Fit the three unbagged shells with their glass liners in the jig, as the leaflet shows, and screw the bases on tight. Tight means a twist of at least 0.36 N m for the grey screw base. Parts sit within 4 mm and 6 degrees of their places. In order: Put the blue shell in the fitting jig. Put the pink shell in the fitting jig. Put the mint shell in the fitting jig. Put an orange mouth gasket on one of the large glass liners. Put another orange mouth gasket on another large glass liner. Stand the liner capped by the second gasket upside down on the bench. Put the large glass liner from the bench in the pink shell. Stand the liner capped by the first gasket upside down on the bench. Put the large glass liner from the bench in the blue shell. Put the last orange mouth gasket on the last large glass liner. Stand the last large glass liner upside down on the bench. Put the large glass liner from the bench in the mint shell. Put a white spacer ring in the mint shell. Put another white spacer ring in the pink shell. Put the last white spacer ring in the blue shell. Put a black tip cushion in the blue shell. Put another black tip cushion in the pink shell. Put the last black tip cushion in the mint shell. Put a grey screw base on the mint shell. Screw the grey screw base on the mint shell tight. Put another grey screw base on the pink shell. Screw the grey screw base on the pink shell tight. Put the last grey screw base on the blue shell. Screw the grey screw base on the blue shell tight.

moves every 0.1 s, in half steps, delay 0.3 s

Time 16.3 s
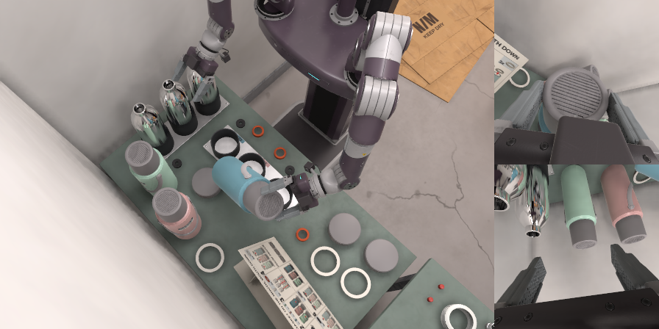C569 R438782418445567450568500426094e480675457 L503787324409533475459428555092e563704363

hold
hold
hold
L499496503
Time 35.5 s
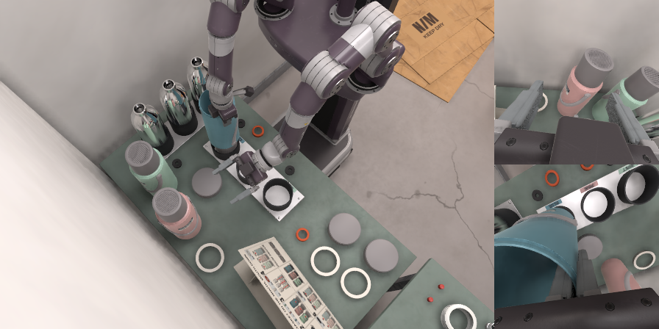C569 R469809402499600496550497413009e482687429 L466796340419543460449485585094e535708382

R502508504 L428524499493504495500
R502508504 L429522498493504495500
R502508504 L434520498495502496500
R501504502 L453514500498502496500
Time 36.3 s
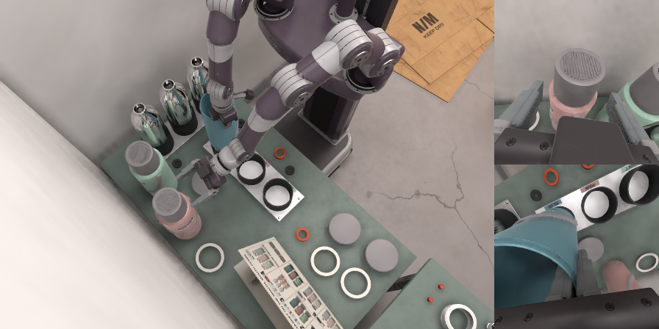C569 R469814402499600497550497413009e481691426 L437807341422547458453500588094e519724385

hold
hold
L502498499
R503496501 L503498496
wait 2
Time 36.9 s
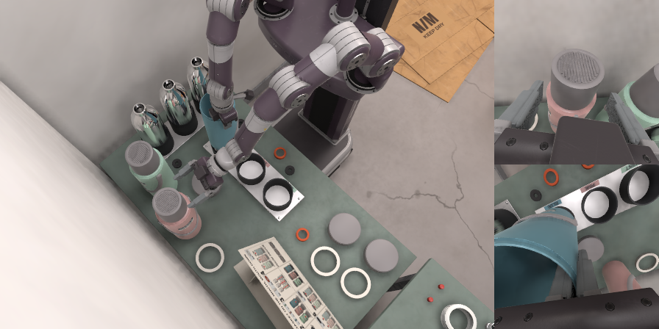C569 R469814402499600497550497413009e481691426 L435807340422547459453500588094e518725385

R501496502
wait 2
R501500502
R501504502
R501504502
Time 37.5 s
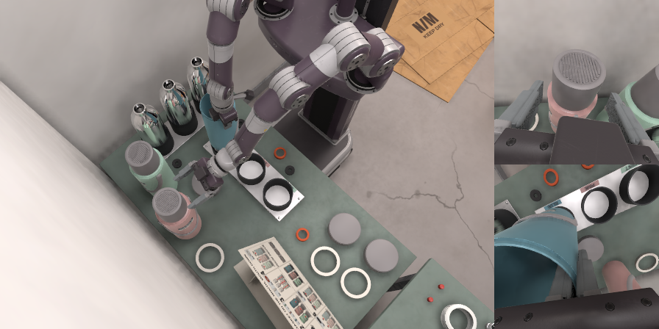C569 R469814402499600497550497413009e481691426 L435807340422547459453500588094e518725384

R501502502
R501502502
R501502502
R501502502
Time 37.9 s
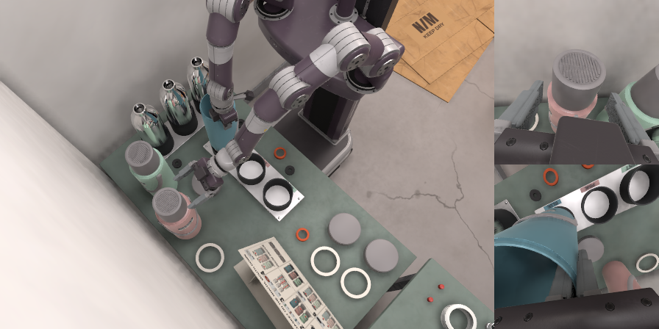C569 R469815402499600497550497413009e481692426 L435807340422547459453500588094e518725384

R501504502
R502504504
R502504504
R503504501
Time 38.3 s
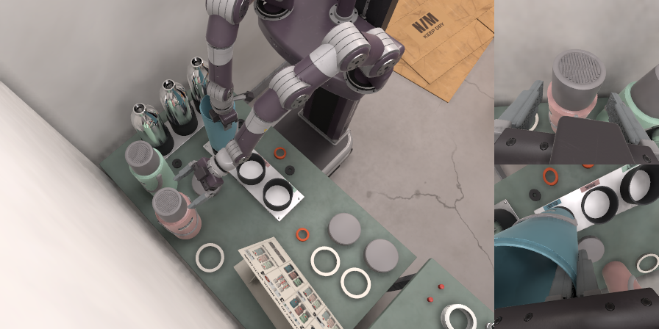C569 R469816402499600497550497413009e480693425 L435807340422547459453500588094e518725384

R503504501
R502504504
R501498502
hold
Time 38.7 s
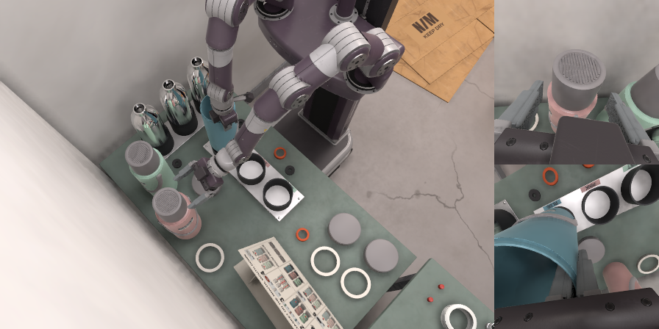C569 R469817402499600497550498413009e480694425 L435807340422547459453500588094e518725384

hold
hold
R502498504
hold
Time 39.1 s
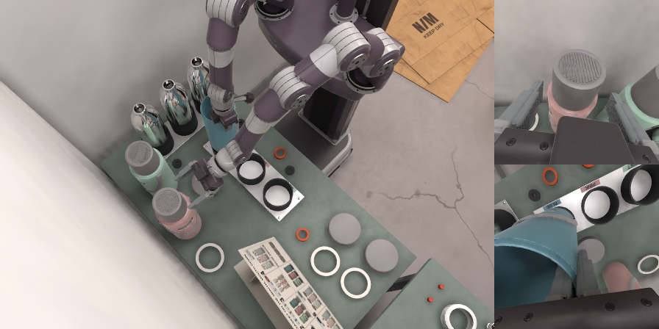C569 R469818402499600497550498413009e480694425 L435807340422547459453500588094e518725384

hold
R501500502
R501502502
R502504504
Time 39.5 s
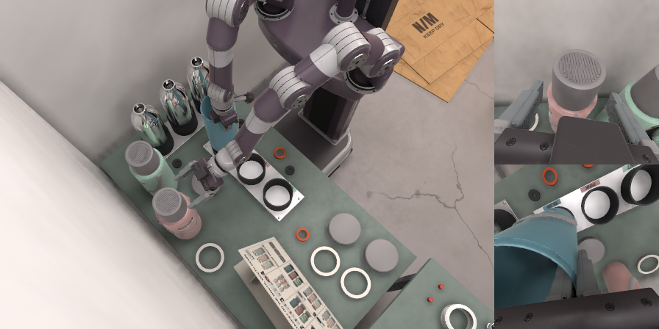C569 R469817402499600497550497413009e480694425 L435807340422547459453500588094e518725384

hold
hold
hold
hold
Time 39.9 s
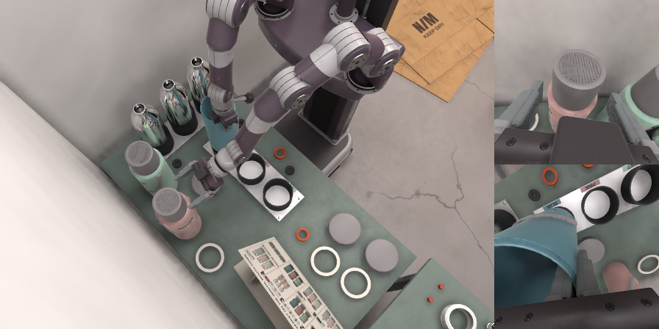C569 R469818402499600497550498413009e480694424 L435807340422547459453499588094e518725384

hold
R500502504
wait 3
R501498502500500500500
hold
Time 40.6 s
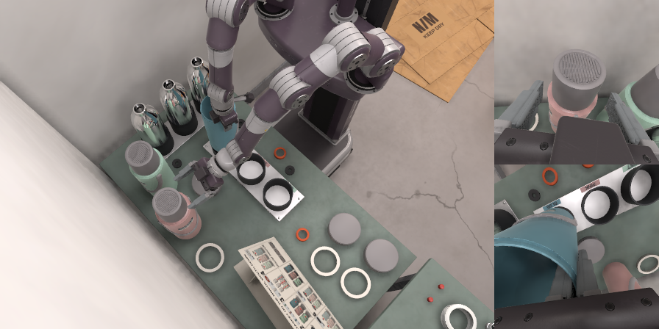C569 R469817402499600497550497413009e480694425 L435807340422547459453499588094e518725384

hold
hold
R501498502500500500520
hold
hold
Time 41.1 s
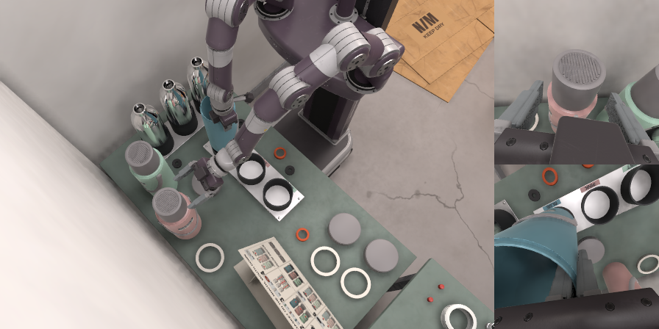C569 R469817402500600497550497413009e480694425 L435807340422547459453500588094e518725384

hold
hold
hold
hold
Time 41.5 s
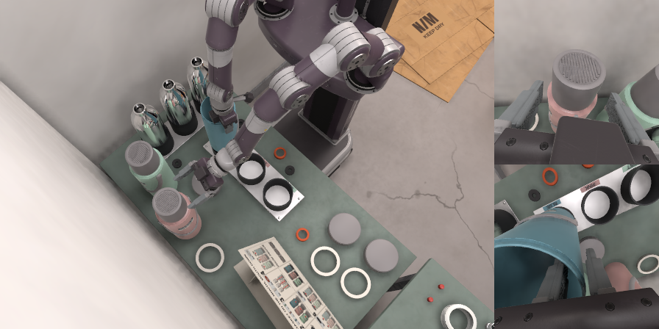C569 R468817402500600497550497413029e480694425 L435807340422547459453500588094e518725384

hold
R503500501501500502500
hold
hold
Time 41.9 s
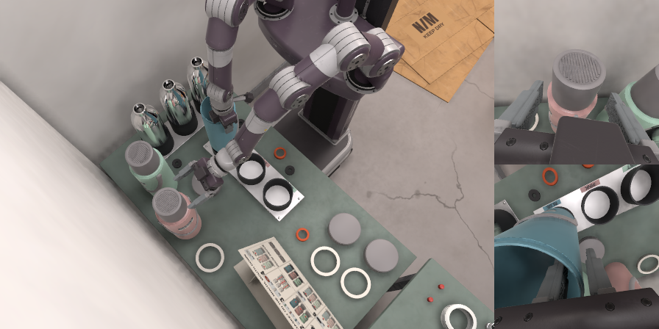C569 R468817402500600497550497413029e480694425 L435807340422547459453500588094e518725384

hold
R502492504 L500498500
R502484504 L497498499
R502466504 L493500499
R501450502 L489500497
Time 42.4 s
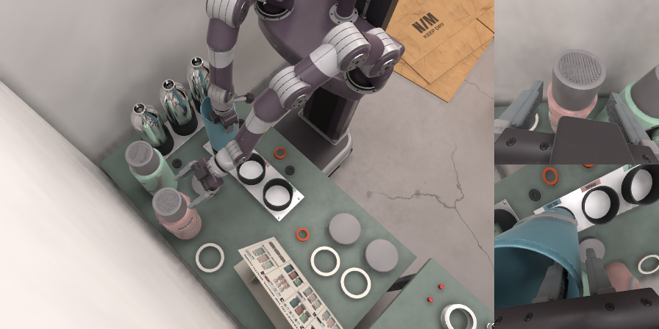C569 R469818402499600497550498413029e480694424 L435807340422547459453500588094e518725384

R501444502 L488498495
R502444504500500500505 L491500496
R501444502 L488500495
R499444503502500499507 L487500493
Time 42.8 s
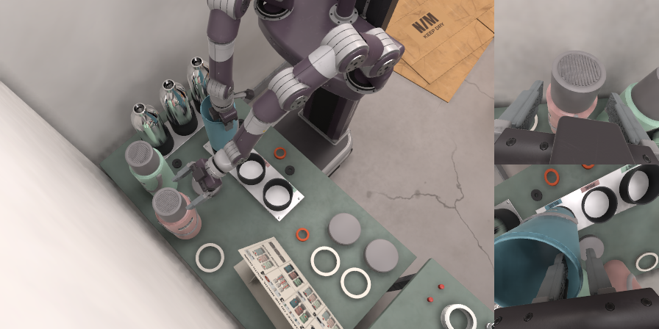C569 R469811402499600497550498413029e482689428 L433808339422547459453500588094e517726384

R495444507 L488500495
R488446513500500500506 L488500495
R483450520 L487498496
R481456523 L487498496
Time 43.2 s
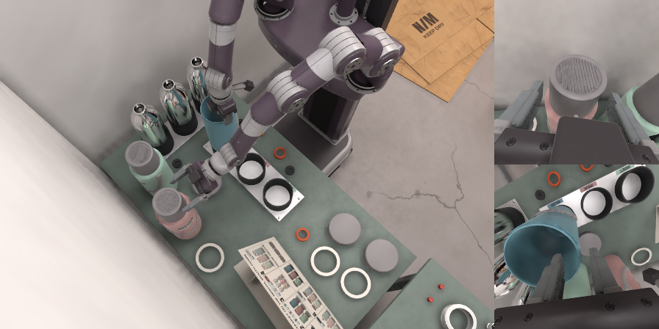C569 R469799402499600497550498413037e485680434 L431808337422547459453500588094e516729383

R485466519 L492500497
R490478512 L495500498
hold
R501496502502500499505
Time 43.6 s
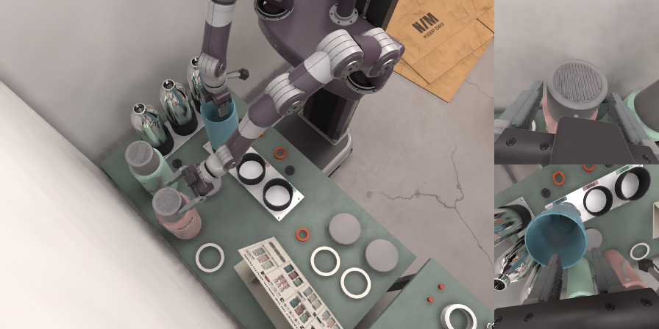C569 R465788406499600496550497413043e486673442 L427809336422547459453500588094e515731383

hold
hold
R501498502498500501497
hold
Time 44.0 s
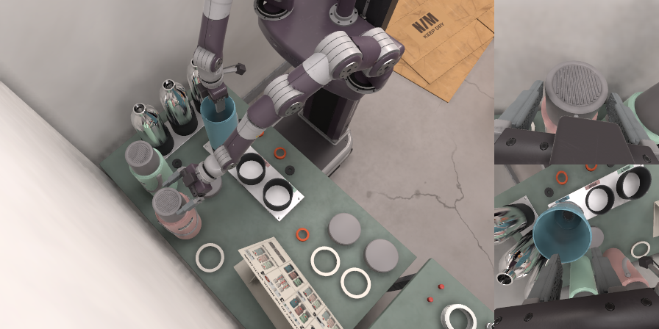C569 R463786407499600497550498413045e486672444 L426809336422547459453500588094e514732383

hold
hold
R503500501 L500498500
L499498498
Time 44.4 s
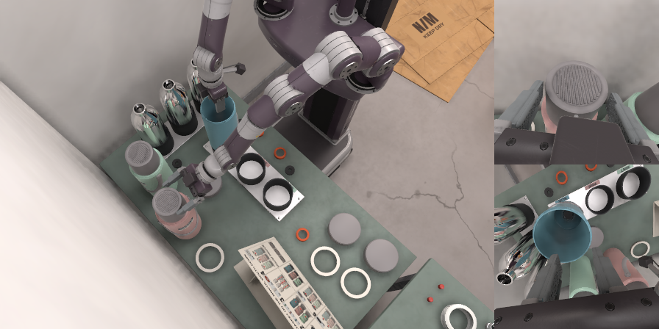C569 R463785407499600496550497413045e486672444 L426809336422547459453500588094e514732383

L494498496
L491498496
L489498497
L491496496
L494496496
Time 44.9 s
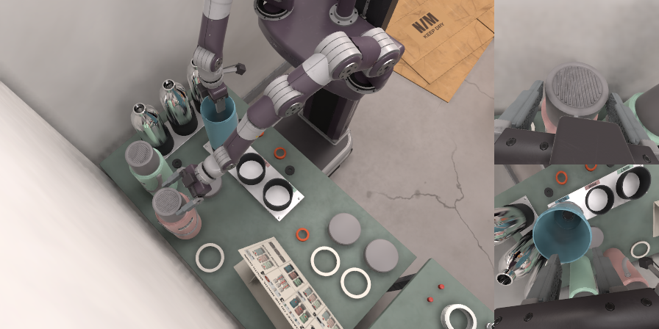C569 R463786407499600496550497413045e486672444 L426809335422547459453500588094e514733383

L495496498
hold
L501498502
hold
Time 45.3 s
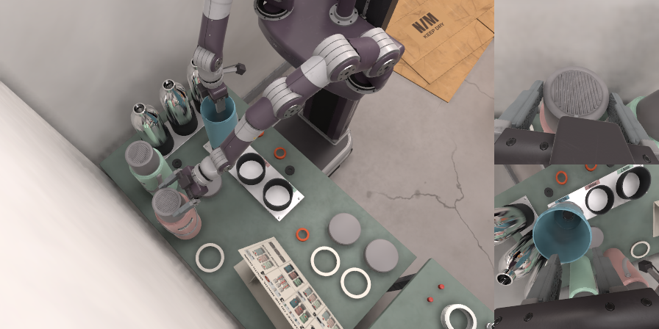C569 R463786407499600496550497413045e486672444 L423809334422547459453500588094e513734382

hold
L501498502500500500460
L501498502500500500460
L503498501500500500460
L503498501
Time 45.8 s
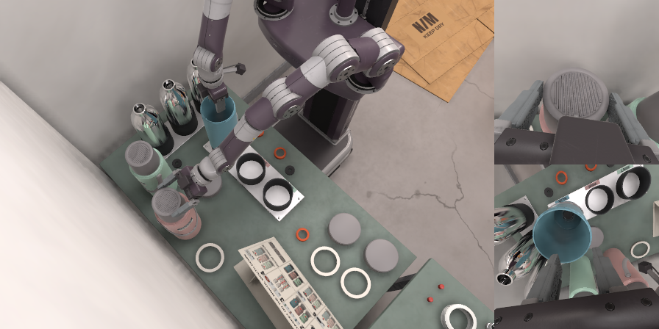C569 R463786407499600496550497413045e486672444 L423809334422547459453500588094e513735382

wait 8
R497498499499502503500 L504488503
R493498495494502505500 L505476504
R488500490488504508500 L510458506
R484500486483508511500 L519450506
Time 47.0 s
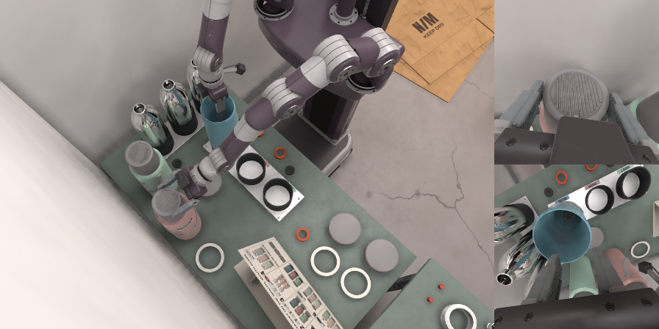C569 R463786407499600496550497413045e486672444 L423809334422547458453500588093e513735382

R480498483480510514500 L526454507
R477498482479508515500 L532470506
R477496481479508515500 L542482503501498502500
R476492483478508514500 L551486499502498504500
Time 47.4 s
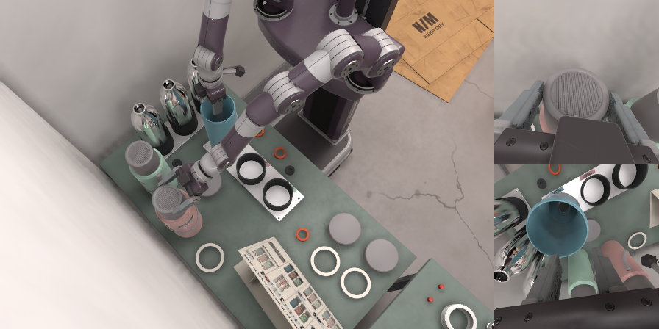C569 R460786405494599489547493412045e486672445 L425802335422548459453500588093e515727383

R478488487478508514500 L560488494502498504500
R478486487476508515500 L565490491504496503500
R479484486476508515500 L570490491504496503500
R478480487479510515500 L573490490504496503500
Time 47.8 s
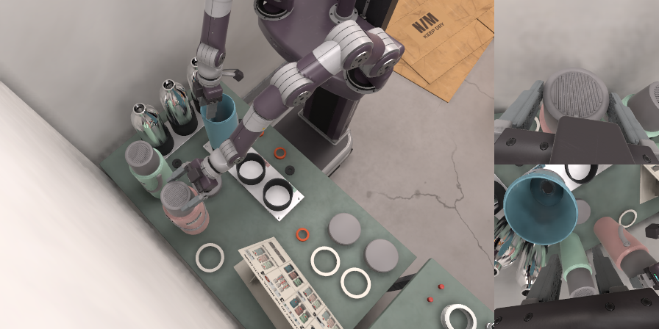C569 R455786401482595475542484411045e486671446 L433798335422547459452498588093e519719383

R478478489478510514500 L575492489505496504500
R484480490477506512500 L569494490505496504500
R491482491479504508500 L554494491504496503500
R489484497484506508500 L539492493504496503500
